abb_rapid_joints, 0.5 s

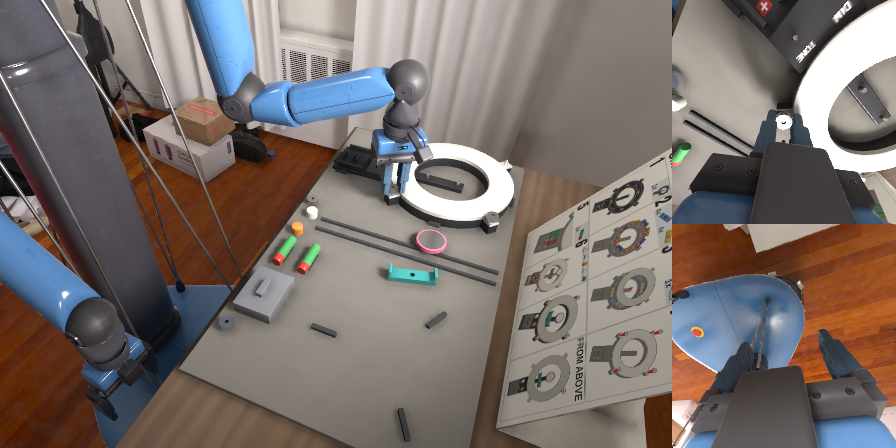R joints -2 -34 86 0 -52 2, 136 -214 554, 0 0 -100, 0 -100 0, 94. L joints 13 2 108 0 -110 115, 432 298 816, 0 0 -100, 79 62 0, 23. Torso joints 659. Base. Camera 658 -408 1393, -32 65 -69, 88 47 3
T_ROB_R: MoveAbsJ [-1.9,-33.9,85.9,0.0,-52.1,1.9], vmax, fine, tool0;
T_ROB_R: g_MoveTo 94.0;
T_ROB_L: MoveAbsJ [13.1,2.2,108.4,0.0,-110.4,114.9], vmax, fine, tool0;
T_ROB_L: g_MoveTo 22.6;
Set_torso [659.0];
Set_base [0.0,0.0,0.0];

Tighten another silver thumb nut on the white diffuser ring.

T_ROB_L: MoveAbsJ [13.2,2.2,108.5,0.2,-110.7,52.6], vmax, fine, tool0;
T_ROB_L: g_MoveTo 0.0;
Set_base [0.0,0.1,0.0];
